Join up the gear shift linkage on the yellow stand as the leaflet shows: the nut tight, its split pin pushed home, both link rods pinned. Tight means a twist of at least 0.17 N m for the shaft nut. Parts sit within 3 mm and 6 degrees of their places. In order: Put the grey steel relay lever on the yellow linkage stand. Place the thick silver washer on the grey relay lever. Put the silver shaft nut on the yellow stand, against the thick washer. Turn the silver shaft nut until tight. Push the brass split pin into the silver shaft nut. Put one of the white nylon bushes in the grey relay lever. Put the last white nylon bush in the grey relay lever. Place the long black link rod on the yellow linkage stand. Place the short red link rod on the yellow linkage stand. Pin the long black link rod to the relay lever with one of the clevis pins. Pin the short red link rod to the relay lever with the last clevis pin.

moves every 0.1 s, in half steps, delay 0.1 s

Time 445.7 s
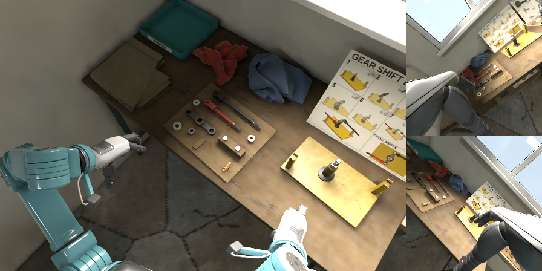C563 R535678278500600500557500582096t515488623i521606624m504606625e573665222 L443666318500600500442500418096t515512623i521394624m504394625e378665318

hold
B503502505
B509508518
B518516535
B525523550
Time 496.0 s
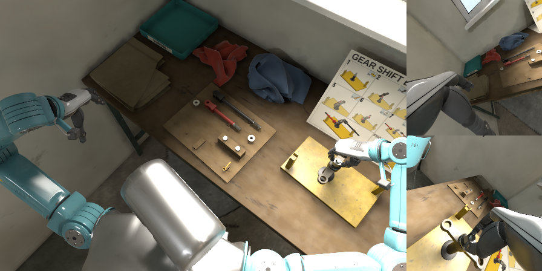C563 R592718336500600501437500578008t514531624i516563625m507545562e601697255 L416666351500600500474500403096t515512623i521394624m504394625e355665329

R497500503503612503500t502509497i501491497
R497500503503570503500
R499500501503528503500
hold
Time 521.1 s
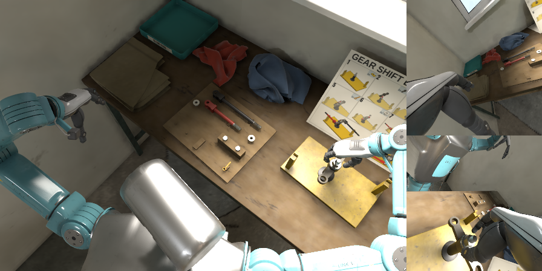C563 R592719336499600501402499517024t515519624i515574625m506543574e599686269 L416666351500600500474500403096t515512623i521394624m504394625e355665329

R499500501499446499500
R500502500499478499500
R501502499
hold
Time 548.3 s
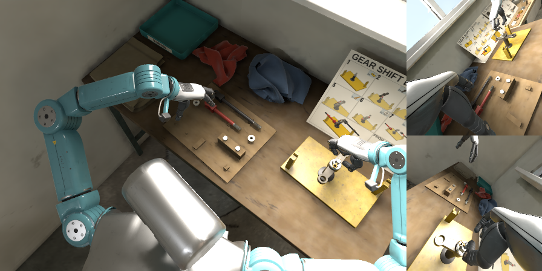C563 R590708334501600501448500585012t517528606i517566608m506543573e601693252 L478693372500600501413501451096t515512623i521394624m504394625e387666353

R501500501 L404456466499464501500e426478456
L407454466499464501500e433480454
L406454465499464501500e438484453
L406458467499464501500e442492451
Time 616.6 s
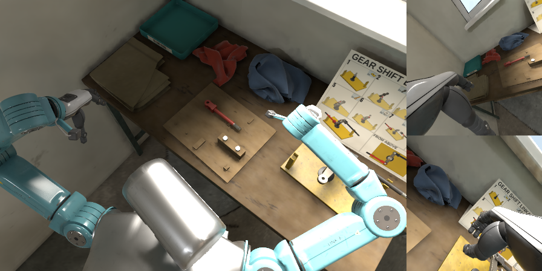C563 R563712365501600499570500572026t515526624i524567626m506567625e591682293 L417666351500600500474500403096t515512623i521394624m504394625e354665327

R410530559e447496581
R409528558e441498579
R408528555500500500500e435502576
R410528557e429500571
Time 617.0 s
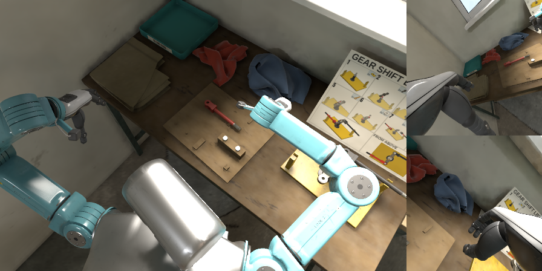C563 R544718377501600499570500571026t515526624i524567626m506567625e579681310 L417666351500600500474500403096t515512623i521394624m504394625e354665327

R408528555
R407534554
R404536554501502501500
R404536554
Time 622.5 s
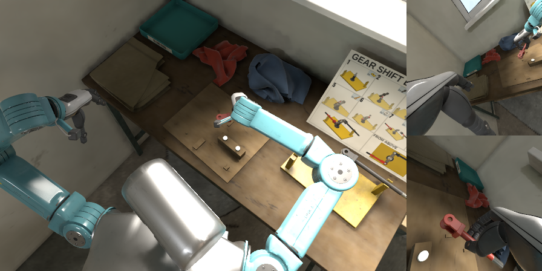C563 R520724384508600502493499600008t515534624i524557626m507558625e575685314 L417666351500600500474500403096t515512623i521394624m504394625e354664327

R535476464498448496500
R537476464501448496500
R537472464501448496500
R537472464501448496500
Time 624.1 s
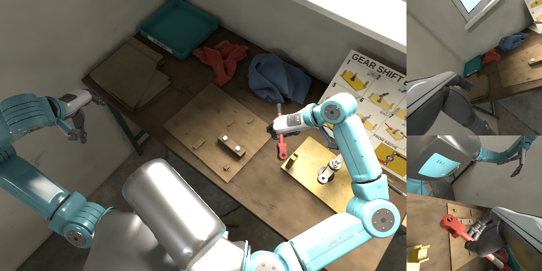C563 R551709354498598520400499497008t515534624i524557626m507558625e595693289 L417666351500600500474500403096t515512623i521394624m504394625e354665327

R539520465503448500500t503518494i498491497
R539522465503448500500e501508496
R538526467503448500500e501506499
R532528470503450500500e500508503
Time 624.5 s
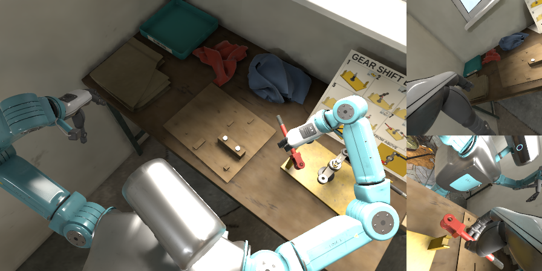C563 R559713347490597521408499460008t516534624i524557626m507558625e595696288 L417666351500600500474500403096t515512623i521394624m504394625e354664327

R527530476503452500500e498512506
R520526483501460501500e496508507
R512522489500470500500e498504506
R507514495500484500500e499500504
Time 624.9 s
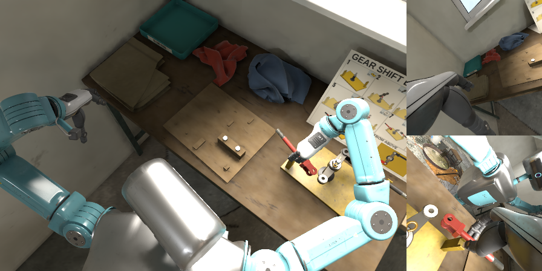C563 R564719342482597518425499434008t516534624i524557626m507558625e595698289 L417666351500600500474500403096t515512623i521394624m504394625e354664327

hold
hold
hold
hold
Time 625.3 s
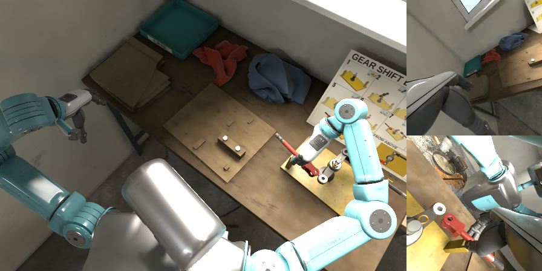C563 R564721342482597518428499430008t516534624i524557626m507558625e595698289 L417666351500600500474500403096t515512623i521394624m504394625e354664327

hold
hold
R500498500500500494500
R500500503499500489500
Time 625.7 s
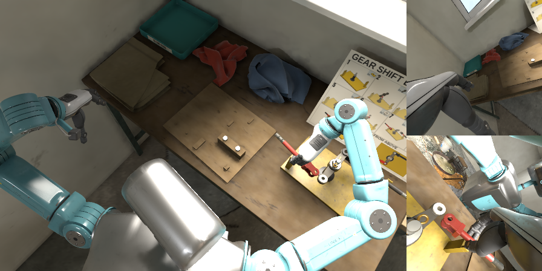C563 R564721342482597518428499431008t516534624i524557626m507558625e595697289 L417666351500600500474500403096t515512623i521394624m504394625e354664327

R500500503498498487500e498486506
R500498500498500487500e497484503
R500498500e499490501
hold
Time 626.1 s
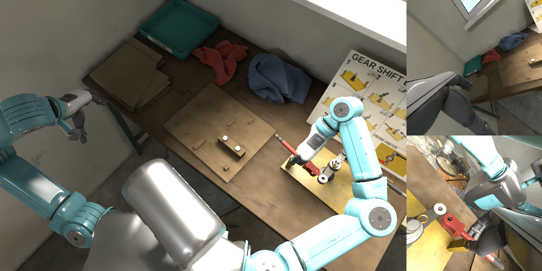C563 R565721342490598516428505430008t516534624i524557626m507558625e594695290 L417666351500600500474500403096t515512623i521394624m504394625e354664327

hold
Rt501517494i499490496m498492496
hold
hold
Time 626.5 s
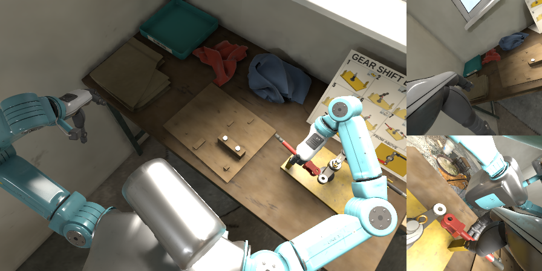C563 R565721342491598516428505430008t516534624i524557626m507558625e594695290 L417666351500600500474500403096t515512623i521394624m504394625e354664327

hold
hold
R500498497500500497500i498491497m500493497
R500500494501500496500e502492491
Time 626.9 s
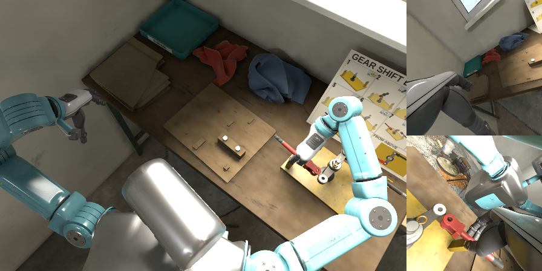C563 R565721342491598516428505430008t515534624i525557626m506558625e594695290 L417666351500600500474500403096t515512623i521394624m504394625e354664327

R502502491500500494500e504488490
R505504491495500493500e502488494
R505506494493500493500e500490500
R505506497493500493500e499492501
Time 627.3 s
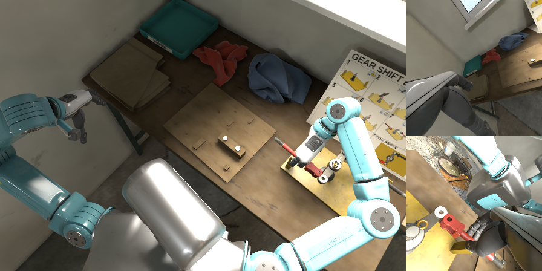C563 R566722340496599514429507430008t515534624i525557626m506558625e595693289 L417667351500600500474500403096t515512623i521394624m504394625e354665327

R505504494493500493500e497492500
R507504493494500492500
R505504494494500492500
R504504496493500493500e497490503
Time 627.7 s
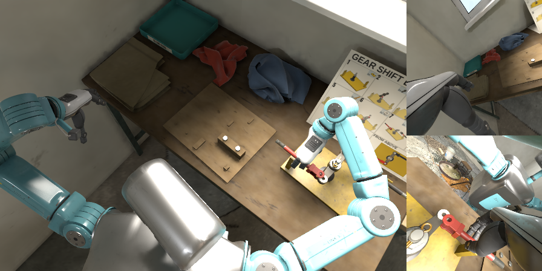C563 R567723339500599510429507430008t515534624i525557626m506558625e595692289 L417666351500600500474500403096t515512623i521394624m504394625e354664327

R502504494494500495500e499486499
R504502493494500495500e500488497
R505502491494500495500e499490499
R508502494494500495500e499490499
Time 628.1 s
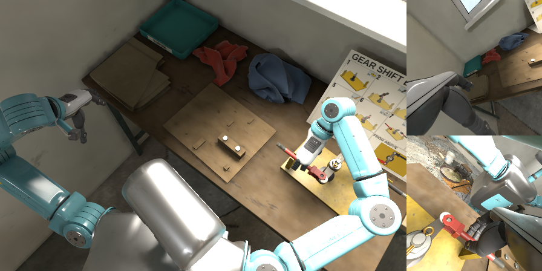C563 R568725338504600505429506430008t515534624i525557626m506558625e594690289 L417666351500600500474500403096t515512623i521394624m504394625e354665327

R505502494497500495500e499488499
R505504494497500495500e500492500
hold
hold
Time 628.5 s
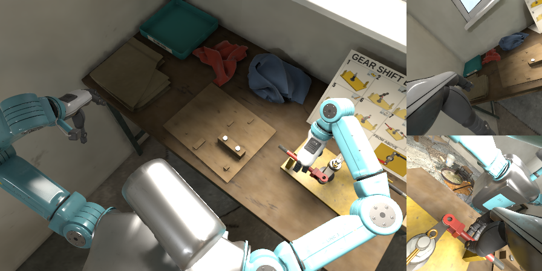C563 R569726337508600502429507430008t516534624i525557626m506558625e594688289 L417667351500600500474500403096t515512623i521394624m504394625e354665327

hold
hold
hold
hold
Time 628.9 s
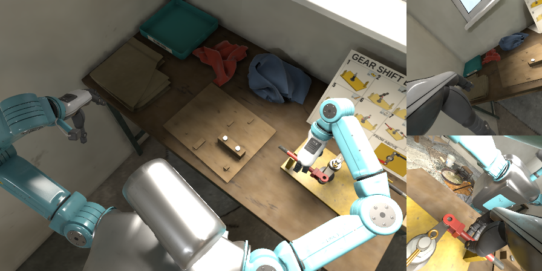C563 R569725336508600502429507430008t516534624i525557626m506558625e594688289 L417666351500600500474500403096t515512623i521394624m504394625e354665327

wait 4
R499498499500502500500
hold
R499498499
hold
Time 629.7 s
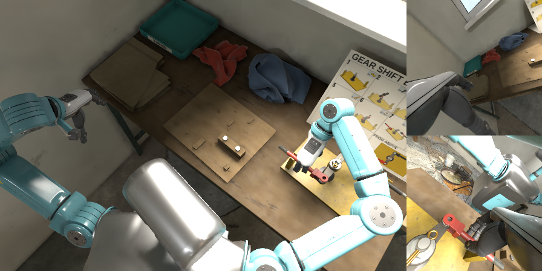C563 R569725336508600502429507430008t516534624i525557626m506558625e594688289 L417666351500600500474500403096t515512623i521394624m504394625e354665327

hold
hold
hold
Ri497490496
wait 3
R499500501
R499502501
R497504500
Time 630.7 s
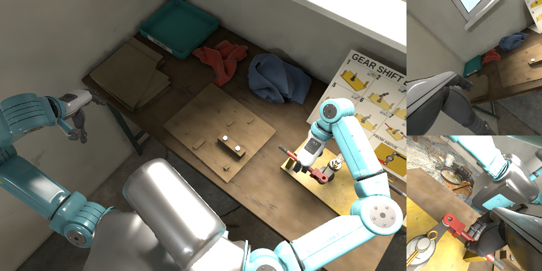C563 R569726336508600502429507430008t515534624i524557626m506558625e594688289 L417666351500600500474500403096t515512623i521394624m504394625e354665327

R500498500
R500498500
hold
hold
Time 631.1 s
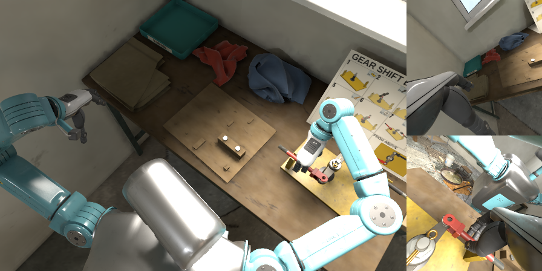C563 R569726337508600502429507430008t515534624i524557626m506557625e594688289 L417666351500600500474500403096t515512623i521394624m504394625e354665327

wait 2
R500500500t501516495m500494498
Rt500507498i499496499m500497499
R499500499t500499500i500501500m500501500
Rt500499500
Rt500499500i500502500m500502500
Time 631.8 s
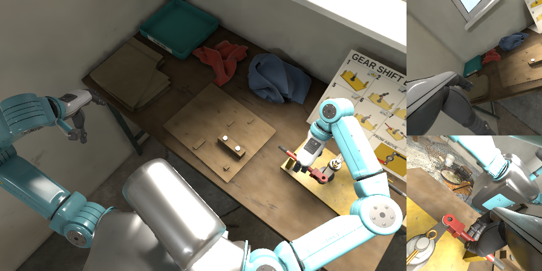C563 R569726336508600502429507430010t515532624i524557626m506558625e594688289 L417666351500600500474500403096t515512623i521394624m504394625e354665327

R500500500t500499500i500502500m500503500
Rt500497500i500504500m500504500
Rt500491499i500511499m500509500
hold
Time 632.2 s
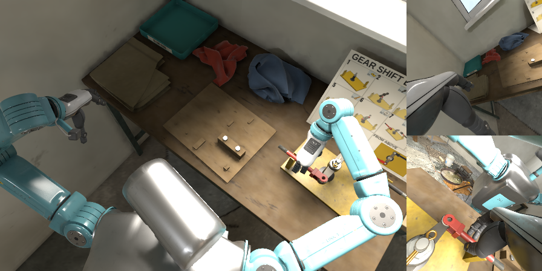C563 R569726336508600502429507430020t515528624i524563626m506563625e594688289 L417666351500600500474500403096t515512623i521394624m504394625e354665327

Rt500496500i500507500
Rm500503500
hold
hold
R500488500
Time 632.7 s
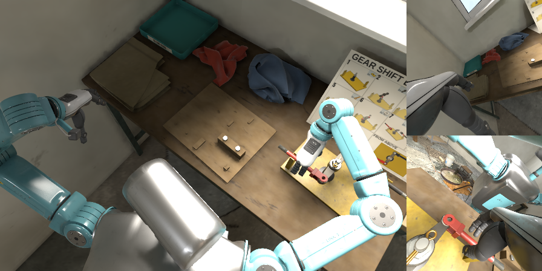C563 R569726336508600502429507430030t515524624i524570626m506569625e594688289 L417666351500600500474500403096t515512623i521394624m504394625e354665327

R501472499e496476499
R501456499499500504500e493456496
R503446500498500509500e486442495 Le501500501
R506448502498500511500e483440495
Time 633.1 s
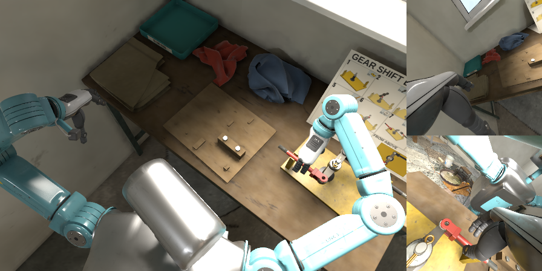C563 R569718336505600501429504430030t515524624i524570626m506570625e593681289 L417666351500600500474500403096t515512623i521394624m504394625e354665327

R503452503498500511500e479440497
R501468501499500507500e484458497
R501486501500500503500e493482499
hold
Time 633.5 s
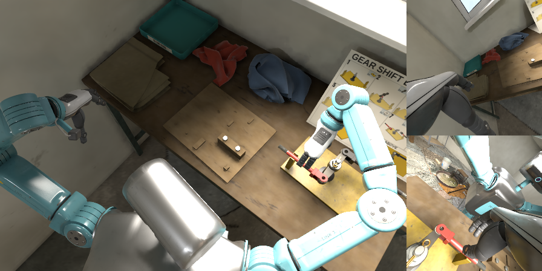C563 R569711337499600501428500430030t515524624i524570626m506570625e590672288 L417666351500600500474500403096t515512623i521394624m504394625e354665327

hold
hold
hold
hold
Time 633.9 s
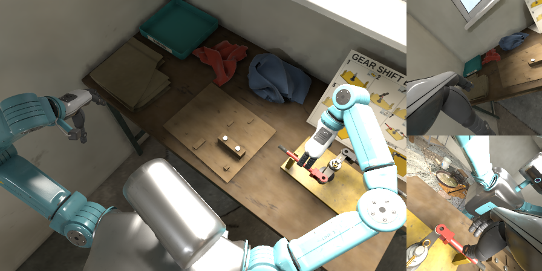C563 R569711336499600501428500430030t515524624i524570626m506570625e590672288 L417666351500600500474500403096t515512623i521394624m504394625e354665327

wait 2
Rt500495501i499507501m500494497
Rt500483502i497520502m499480483
Rt500471500i493530500m499475466
Rt500469497i494527497m500481456
Ri494517496m501492470
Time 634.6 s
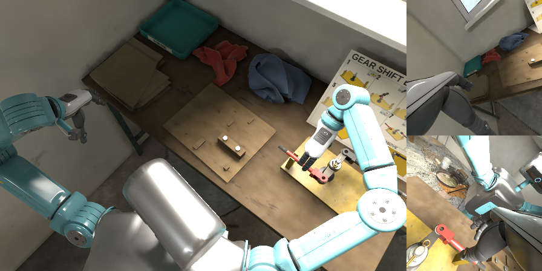C563 R569711336499600501428500430051t515504626i520594627m505547600e590672288 L417666351500600500474500403096t515512623i521394624m504394625e354665327

Rm501500484
Rt500496499m501501494
hold
hold
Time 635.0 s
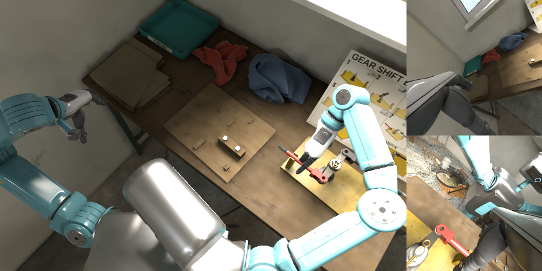C563 R569711336499600501428500430071t515488623i516605624m506544576e590672288 L417666351500600500474500403096t515512623i521394624m504394625e354665327

hold
hold
R479500511500510500500t500511502i500495502
R458500524500522500500t500516501i499489501
R434500538500536500500t500516498i500489501e487488518
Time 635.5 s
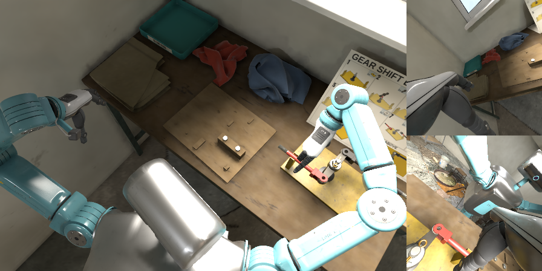C563 R565711339499600501424500435061t515496624i515600625m506544575e589672289 L417666351500600500474500403096t515512623i521394624m504394625e354665327

R421502547500544500500t500512493i500488498
R414510552500550500500t500511486i500488490
R414520555501552501500t501510485i501487483e496518523
R414530555501552501500t501511489i501489485e499526523
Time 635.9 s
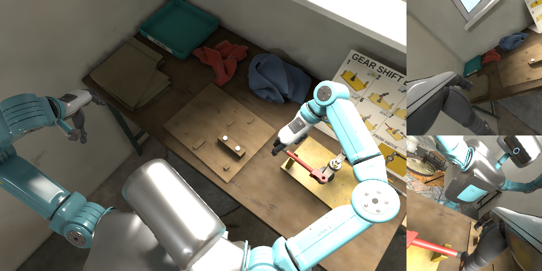C563 R551712348500600501408501460038t515511615i515584620m506544575e586670293 L417666351500600500474500403096t515512623i521394624m504394625e354665327

R413538554500552503500t501513494i501491491e497526524
R413542554501554501500t501510498i501490498e493518523
R414542552501554501500t500505498i501493498m500500499e489508522
R417542552501552501500t500497500i500499500e480496525
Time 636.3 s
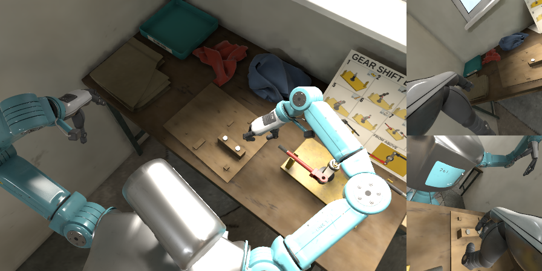C563 R531721360501600500400501501017t517525606i517570608m506544574e584675300 L417666351500600500474500403096t515512623i521394624m504394625e355665327

R414538552501552501500t500498500i500498500e472486529
R415540551501552501500t500499501e465484533
R421544550501550501500t500503500i500499500e460480534
R440542540504542501500t501509498i502492497m500500499e462480528
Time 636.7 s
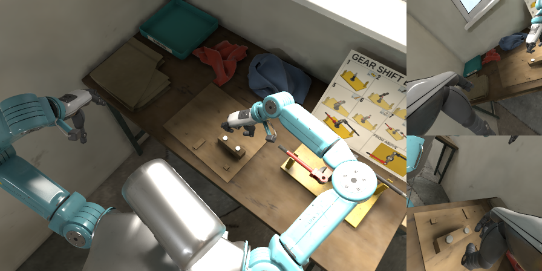C563 R515728369500600500405501532019t516523607i517569608m506544574e579672305 L417666351500600500474500403096t515512623i521394624m504394625e354665327

R461536526504532501500t501502500i500499500m500500501e470482519
R481522513501518501500t501503499i501496499m500499500
R493508505t500497501i499504502m500500501
Ri499503501
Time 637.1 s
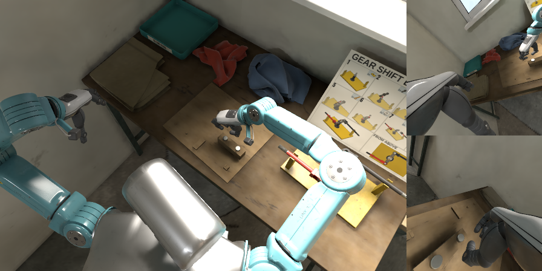C563 R508734374500600501413500550012t517527606i518566607m507543574e572669309 L417666351500600500474500403096t515512623i521394624m504394625e354665327

hold
hold
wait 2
R501502499
R501506496
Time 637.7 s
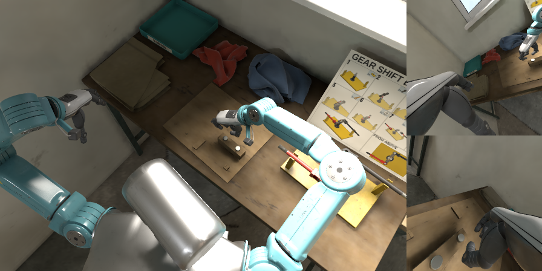C563 R508734374500600501413500550016t517525607i517569608m506544574e573669309 L417666351500600500474500403096t515512623i521394624m504394625e354665327

R500508494
R498510493
R497510495
R497508495
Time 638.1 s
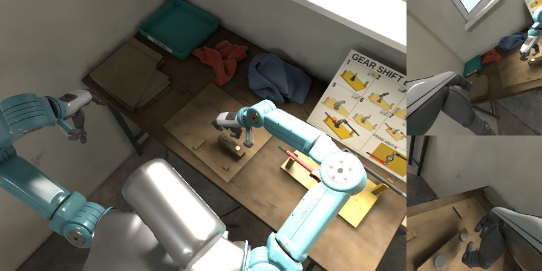C563 R508736373500600501413500550016t517525607i517569608m506544574e573669309 L417666351500600500474500403096t515512623i521394624m504394625e354665327

R497508492
R498510490
R499510492
R500512494
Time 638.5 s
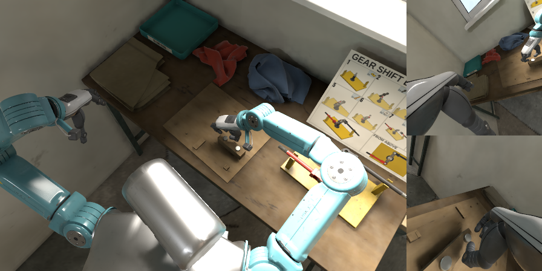C563 R508738372500600501413500550016t517525607i517569608m506544574e573669309 L417666351500600500474500403096t515512623i521394624m504394625e354665327

R501512496
R500512497
R500512500
R500512500
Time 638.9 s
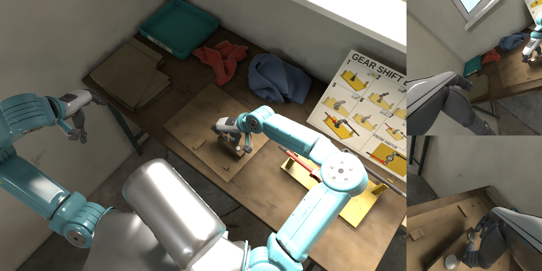C563 R508741371500600501413500550016t517525607i517569608m506544574e574670309 L417666351500600500474500403096t515512623i521394624m504394625e354665327

R500512500
R500514500
R500512500
R500500500
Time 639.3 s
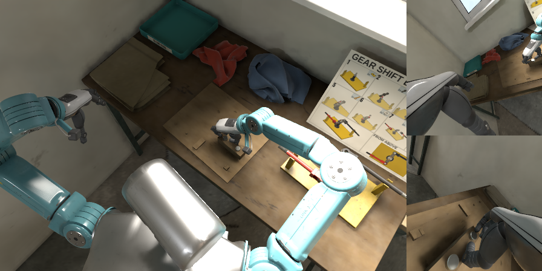C563 R507742371500600501413499550016t517525606i517568607m506544574e574671309 L417666351500600500474500403096t515512623i521394624m504394625e354665327

hold
hold
R501500499
hold
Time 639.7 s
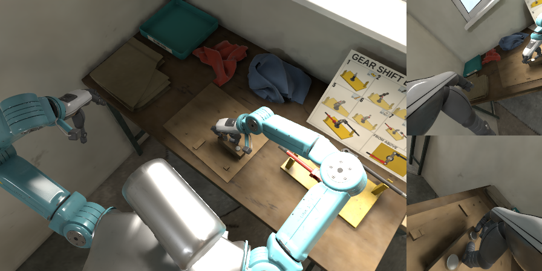C563 R508742371500600501413499550016t517525607i517569608m506544574e574671309 L417666351500600500474500403096t515512623i521394624m504394625e354665327

hold
Rt500505500i500496500
Ri501495500
hold
Ri501495500
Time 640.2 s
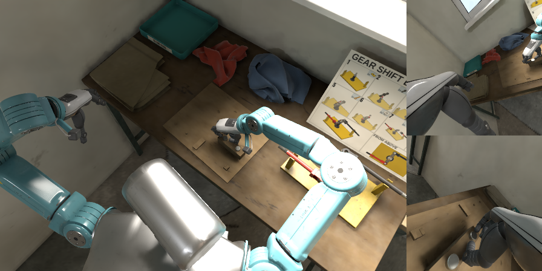C563 R508742371500600501413500550010t517529607i518565608m506544574e574671309 L417666351500600500474500403096t515512623i521394624m504394625e354665327

Ri500495500
Rt500501500
R500502500t501503500i500501500
Rt501504500
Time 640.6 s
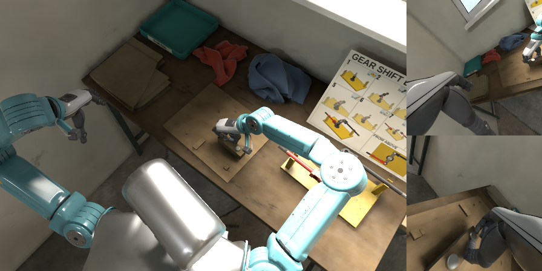C563 R508742371500600501413500550007t517531607i518561608m507544574e574671309 L417666351500600500474500403096t515512623i521394624m504394625e354665327

Rt500500499i500499500
Rt500503498i501494498m500500498
R500504500t501506496i502490496m500500497
Rt501509496i502490495m500500497
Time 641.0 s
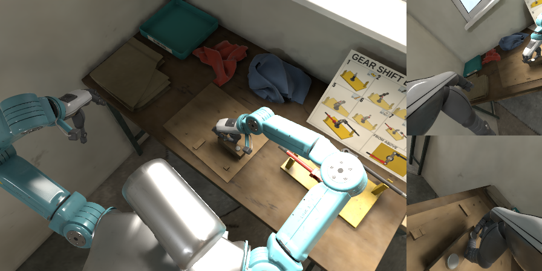C563 R508742371500600501413499550005t517532606i518561607m507544573e574671309 L417666351500600500474500403096t515512623i521394624m504394625e354665327

R501502499m500500497
Ri501490496m500500497
Rm500500497
Rm500500497
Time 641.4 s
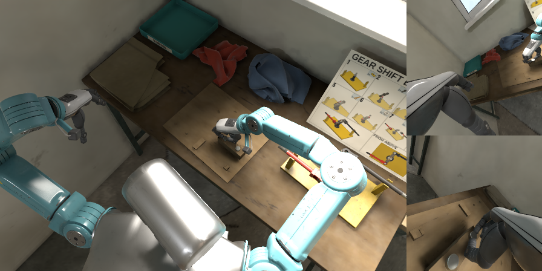C563 R507742371500600501413499550004t518533606i518561607m507544569e574671309 L417666351500600500474500403096t515512623i521394624m504394625e354665327

hold
Rm500500497
hold
R500500500m500500497
R500486500
